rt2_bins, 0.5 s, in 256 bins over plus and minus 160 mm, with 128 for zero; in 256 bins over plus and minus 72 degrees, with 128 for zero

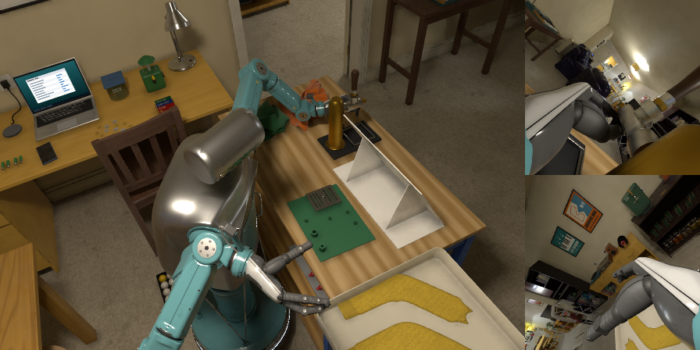R 408 -358 481, 93 37 1, 35 -89 -29, 96, tips 15 -12 123, 21 106 124, 4 106 125. L 478 564 164, 80 -58 16, -59 -81 0, 6, tips 15 -31 125, 17 -59 125, 6 -44 69. Base. Camera 461 -762 1223, -20 65 -73, 98 18 -11

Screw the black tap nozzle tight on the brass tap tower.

0 128 128 128 128 128 128 0 128 128 128 128 128 128 128 128 128 127 127 127 128 129 144 255 128 128 128 128 127 128 128 128 126 128 128 128
